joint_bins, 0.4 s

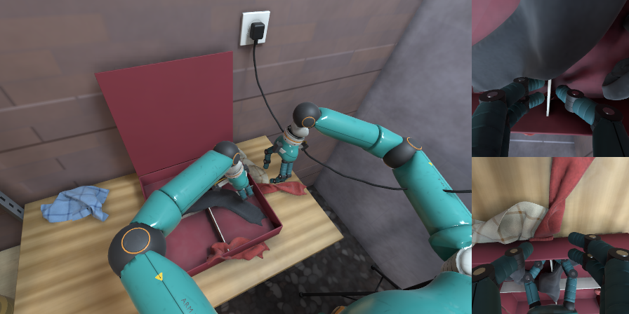R joints 112 54 -58 89 96 -91 -119, 573 -75 841, 1 25 -97, -100 2 0, 43, tips 0 -31 146, 12 30 146, -12 30 146. L joints 120 51 -82 86 105 -67 -121, 579 18 775, 0 -34 -94, 100 2 0, 14, tips 0 16 145, 12 -15 146, -12 -15 146. Torso joints 300. Base. Camera 224 278 1447, 56 -34 -75, -43 -90 8

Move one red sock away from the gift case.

128 128 128 128 128 128 128 87 128 128 128 128 128 128 128 128 128 127 128 128 128 127 129 128 0 128 116 123 128 137 125 128 136 125 128 128 128 128
